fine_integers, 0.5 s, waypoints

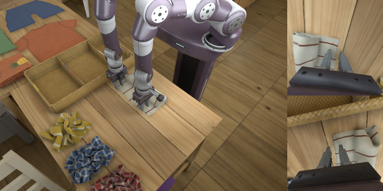R 374 -121 43, -1 0 -100, -100 0 1, 26. L 372 70 43, 0 1 -100, 100 0 0, 26. Base. Camera 743 462 831, -42 -44 -79, -72 69 -1
37403,-12075,4282,22208,-22178,-78,2597,37180,6952,4300,-22182,-22203,-76,2610,0,0,0

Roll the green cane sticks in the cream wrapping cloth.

37403,-12075,2882,21995,-22343,16,2597,37180,6952,3100,-22232,-22224,-14,2610,42,-2,0
